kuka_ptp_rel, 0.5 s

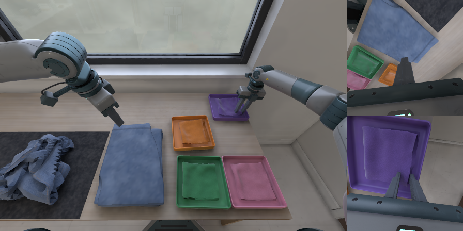R joints 73 42 -84 62 -95 77 20, 721 -395 20, 0 8 -100, -1 -100 -8, 28. L joints 96 52 -84 137 94 -87 42, 449 192 258, 13 -13 -98, 69 72 0, 0. Torso joints 733. Base. Head 0 49. Camera 133 1 655, 66 0 -75, 0 -100 0

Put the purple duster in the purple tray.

R: PTP_REL {A1 -0.05, A2 -0.35, A3 0.09, A4 -1.42, A5 0.34, A6 0.15, A7 -1.12}
R: GRIP(22.9)
L: PTP_REL {A1 -0.02, A2 -0.03, A3 -0.01, A4 -0.08, A5 -0.01, A6 0.00, A7 -0.05}
L: GRIP(0.3)
